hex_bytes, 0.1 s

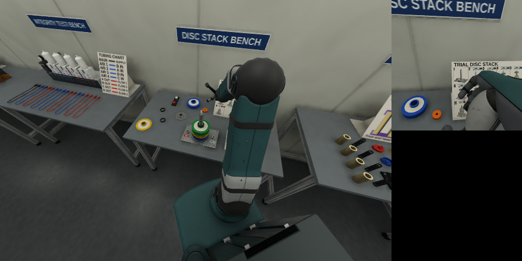R 101 535 695, -47 79 41, 65 0 76, 37, tips 15 11 113, 15 82 114, 6 43 74. Base. Camera 850, 0 79 62, 100 0 0

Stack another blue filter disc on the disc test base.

8008008008008008009E58008008008008008008008008009688007FF
